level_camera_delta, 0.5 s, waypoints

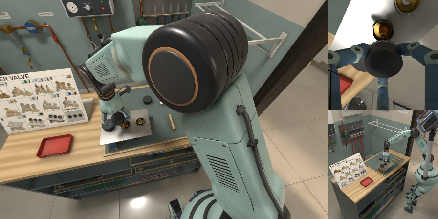R -206 505 348, 0 100 0, 35 0 -94, 49, tips 0 -32 146, 28 16 146, -29 16 146. Base. Head -17 52. Camera 669, 0 78 62, 100 0 0

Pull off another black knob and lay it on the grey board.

R530513677500517500485t500524490i470482483m532482483 B500500500
